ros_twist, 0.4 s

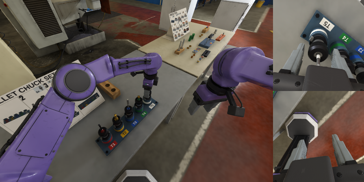R 356 -248 1103, 1 0 -100, 19 -98 0, 59. L 559 -70 976, 0 0 -100, -95 32 0, 61. Base. Head 0 49. Camera 129 0 1470, 66 0 -75, 0 -100 0

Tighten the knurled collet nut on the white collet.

right_twist: {linear: {x: 0.000, y: 0.000, z: 0.000}, angular: {x: 0.00, y: 0.00, z: 0.00}}
right_gripper: {position: 0.059}
left_twist: {linear: {x: 0.001, y: 0.000, z: 0.000}, angular: {x: 0.00, y: 0.00, z: 0.08}}
left_gripper: {position: 0.061}
cmd_vel: {linear: {x: 0.000, y: 0.000}, angular: {z: 0.000}}
head: {pan: 0.00, tilt: 0.00}
